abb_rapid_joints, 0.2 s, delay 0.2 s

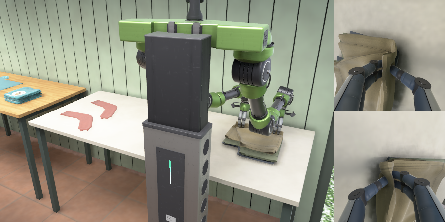R joints 8 28 77 10 -88 162, 611 -283 54, -36 0 -93, -91 -21 35, 4, tips 0 -9 143, 12 11 145, -12 12 145. L joints -29 41 54 -11 -79 -148, 610 -84 54, -36 -1 -93, 93 4 -36, 4, tips 0 8 142, 12 -13 145, -12 -13 145. Torso joints 609. Base. Camera -1045 -468 856, 81 44 -39, 48 -88 -2
T_ROB_R: MoveAbsJ [7.9,27.8,77.2,10.3,-87.8,162.5], vmax, fine, tool0;
T_ROB_R: g_MoveTo 4.1;
T_ROB_R: Set_thumb [0.0,-9.5,142.8];
T_ROB_R: Set_index [11.5,11.2,144.7];
T_ROB_R: Set_middle [-11.5,12.2,145.0];
T_ROB_L: MoveAbsJ [-29.5,41.4,54.1,-10.5,-79.3,-147.8], vmax, fine, tool0;
T_ROB_L: g_MoveTo 4.0;
T_ROB_L: Set_thumb [0.0,8.3,141.6];
T_ROB_L: Set_index [11.5,-13.0,145.5];
T_ROB_L: Set_middle [-11.5,-12.6,145.2];
Set_torso [609.4];
Set_base [0.0,0.0,0.0];

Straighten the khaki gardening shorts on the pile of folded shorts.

T_ROB_R: MoveAbsJ [8.0,27.9,77.9,10.2,-88.4,162.5], vmax, fine, tool0;
T_ROB_R: g_MoveTo 0.0;
T_ROB_R: Set_thumb [0.0,10.0,132.4];
T_ROB_R: Set_index [11.5,-4.4,137.8];
T_ROB_R: Set_middle [-11.5,-4.8,138.0];
T_ROB_L: MoveAbsJ [-29.4,41.3,54.7,-10.6,-80.1,-148.1], vmax, fine, tool0;
T_ROB_L: g_MoveTo 0.0;
T_ROB_L: Set_thumb [0.0,-8.8,132.6];
T_ROB_L: Set_index [11.5,3.8,138.3];
T_ROB_L: Set_middle [-11.5,4.4,138.0];
Set_torso [651.9];
Set_base [0.0,0.1,0.0];
